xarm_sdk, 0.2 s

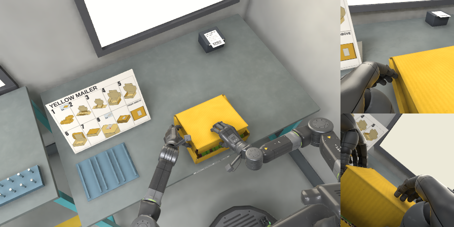R 501 11 909, 51 9 -86, 84 14 52, 59, tips 17 10 125, 22 84 125, 4 84 126, -13 91 122, -27 90 109. L 578 145 882, 1 -58 -82, -100 -3 2, 90, tips 15 6 124, 21 -99 125, 4 -99 125, -12 -100 122, -28 -99 105. Base. Camera 107 385 2112, 44 -17 -88, -43 -90 -4
right.set_servo_cartesian([500.8, 10.9, 908.8, 148.9, -0.1, 99.4])
right.set_gripper_position(519)
right.move_thumb(16.6, 10.4, 124.7)
right.move_index(21.5, 83.7, 125.4)
right.move_middle(4.3, 84.2, 125.9)
right.move_ring(-12.6, 90.9, 121.7)
right.move_little(-27.4, 89.6, 109.1)
left.set_servo_cartesian([578.5, 145.1, 882.0, 178.9, -35.4, -87.6])
left.set_gripper_position(797)
left.move_thumb(15.3, 6.0, 124.3)
left.move_index(21.0, -99.2, 125.3)
left.move_middle(4.0, -98.9, 125.1)
left.move_ring(-12.3, -99.8, 121.8)
left.move_little(-28.1, -99.3, 105.1)
base.move(0.0, 0.0, 0.0)

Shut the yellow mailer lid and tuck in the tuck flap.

right.set_servo_cartesian([493.4, 2.5, 906.7, 158.1, 0.3, 99.4])
right.set_gripper_position(393)
right.move_thumb(14.7, 14.2, 124.6)
right.move_index(21.4, 81.0, 125.4)
right.move_middle(4.3, 83.7, 125.9)
right.move_ring(-12.5, 90.7, 121.7)
right.move_little(-27.3, 90.5, 109.1)
left.set_servo_cartesian([577.7, 145.9, 874.7, 179.7, -34.8, -88.0])
left.set_gripper_position(768)
left.move_thumb(6.3, 2.0, 124.3)
left.move_index(20.9, -99.2, 125.3)
left.move_middle(4.0, -99.1, 125.1)
left.move_ring(-12.3, -99.7, 121.8)
left.move_little(-27.8, -98.6, 105.1)
base.move(0.2, 0.1, 0.0)
